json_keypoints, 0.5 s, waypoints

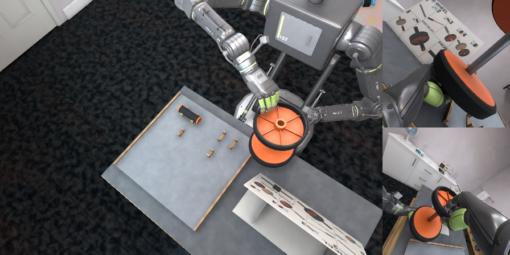R 437 83 302, 12 30 -95, 20 93 32, 3, tips 15 37 124, 21 57 126, 3 53 125, -12 54 120, -27 62 109. L 474 156 67, 75 -64 -17, -65 -76 -3, 26, tips 15 -25 124, 21 -66 125, 4 -66 125, -13 -66 122, -28 -63 109. Base. Camera 941 250 1156, -30 -34 -89, -62 78 -8
{"right": {"points": [423.2, 46.5, 415.4, 434.8, 71.7, 298.0, 439.4, 93.3, 305.4], "thumb": [14.9, 36.7, 124.3], "index": [21.0, 57.5, 125.5], "middle": [2.9, 52.5, 125.2], "ring": [-12.2, 53.6, 120.0], "little": [-27.3, 62.1, 108.7]}, "left": {"points": [383.6, 231.9, 87.1, 459.4, 138.4, 66.3, 488.9, 173.0, 67.7], "thumb": [15.2, -25.5, 124.1], "index": [20.5, -65.7, 125.0], "middle": [3.9, -66.4, 125.3], "ring": [-12.7, -65.6, 121.5], "little": [-27.8, -62.8, 109.4]}, "base": [0.0, 0.0, 0.000]}

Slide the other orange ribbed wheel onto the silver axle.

{"right": {"points": [433.7, 44.5, 414.6, 443.1, 71.3, 297.5, 447.2, 89.8, 303.8], "thumb": [18.8, 67.3, 110.3], "index": [20.0, 40.7, 118.3], "middle": [4.9, 41.5, 119.1], "ring": [-11.6, 49.4, 118.0], "little": [-27.3, 61.9, 108.6]}, "left": {"points": [383.5, 232.3, 86.1, 464.1, 144.5, 65.2, 483.9, 167.8, 66.1], "thumb": [15.3, -57.5, 112.1], "index": [20.1, -46.5, 118.2], "middle": [4.4, -55.4, 121.3], "ring": [-12.3, -61.4, 120.4], "little": [-27.7, -62.7, 109.4]}, "base": [0.0, -0.2, 0.000]}
